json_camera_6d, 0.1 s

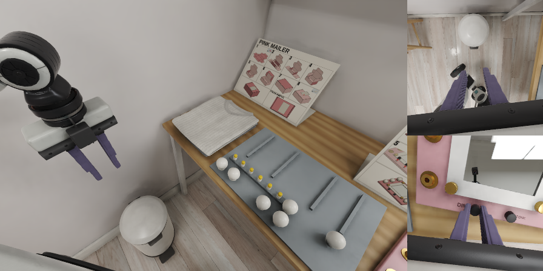R 497 424 346, 0 69 72, 57 60 -57, 21. L -236 79 422, 0 69 73, 69 -52 50, 36. Base. Camera 584, 0 -69 -73
{"right": {"position": [0.497, 0.424, 0.346], "rotation": [0.823, -0.410, 0.393, 0.568, 0.596, -0.567], "gripper": 0.021}, "left": {"position": [-0.236, 0.079, 0.422], "rotation": [-0.721, -0.503, 0.477, 0.693, -0.523, 0.496], "gripper": 0.036}, "base": [0.000, 0.000, 0.000]}

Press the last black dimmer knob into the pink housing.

{"right": {"position": [0.497, 0.426, 0.349], "rotation": [0.822, -0.413, 0.392, 0.569, 0.598, -0.565], "gripper": 0.000}, "left": {"position": [-0.236, 0.079, 0.422], "rotation": [-0.721, -0.503, 0.477, 0.693, -0.523, 0.496], "gripper": 0.036}, "base": [0.000, 0.000, 0.000]}
